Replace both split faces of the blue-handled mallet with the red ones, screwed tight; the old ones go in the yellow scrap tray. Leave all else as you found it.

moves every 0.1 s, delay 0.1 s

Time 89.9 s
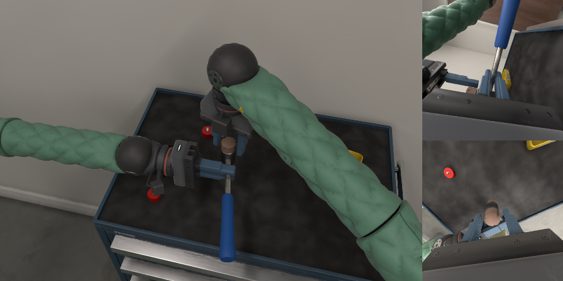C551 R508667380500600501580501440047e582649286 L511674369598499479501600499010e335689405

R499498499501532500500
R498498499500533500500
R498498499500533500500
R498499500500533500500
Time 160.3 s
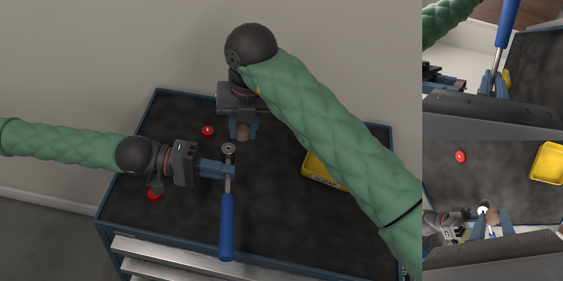C551 R517658381499600499600501491029e585635281 L511674369598499479501600499010e335689405

R519499503500518500500
R518499503501518500500e501500496
R519499503501518500500
R519498502500518500500
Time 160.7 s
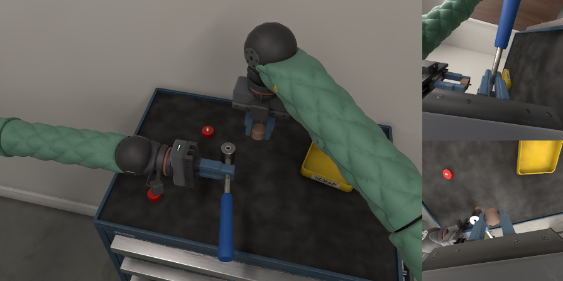C551 R525659383499600500594501466029e586635277 L511674369598499479501600499010e335689405

R519498502500518500500
R519499503500518499500
R520501503500518499500
R520504504500518500500
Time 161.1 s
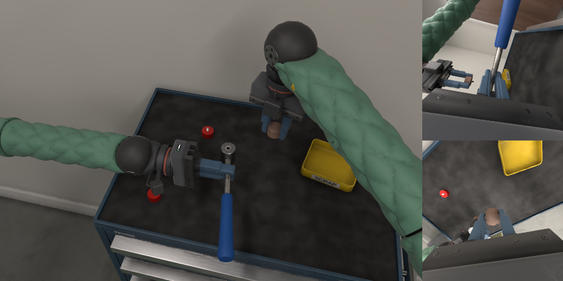C551 R534659384499600500582501443029e587635274 L511674369598499479501600499010e335689405

R519507504500517500500
R519510503500518500500
R519511503500518499500
R520512504500518499500
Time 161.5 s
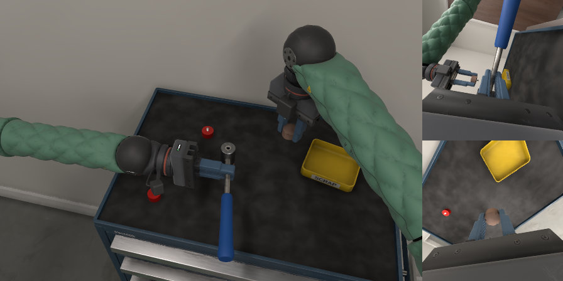C551 R542663386499600500565501424029e587637272 L511674369598499479501600499010e335689405

R519511504501517500500e500504500
R519511503501518500500
R519510502501518500500
R520511502500518500500
